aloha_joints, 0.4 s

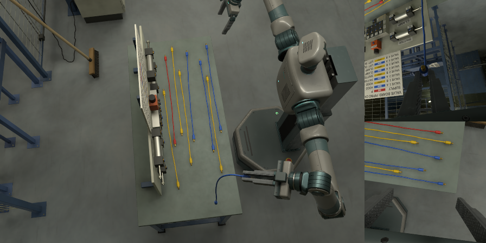R joints 146 79 -103 129 -68 104 -128, 400 -415 1208, 29 0 -96, 0 -100 0, 128. L joints 147 79 -83 93 -73 90 5, 486 527 1487, 83 -30 -47, 34 94 -1, 14. Torso joints 695. Base. Camera 712 777 2715, -1 -38 -93, -99 12 -4
[2.572, 1.384, -1.442, 1.630, -1.279, 1.567, 0.093, 0.11, 2.545, 1.378, -1.800, 2.259, -1.185, 1.822, -2.229, 1.00, 0.695, 0.000, 0.000, 0.000]

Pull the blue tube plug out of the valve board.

[2.572, 1.384, -1.441, 1.631, -1.279, 1.567, 0.094, 0.00, 2.546, 1.378, -1.800, 2.259, -1.185, 1.823, -2.229, 1.00, 0.695, 0.000, 0.000, 0.000]
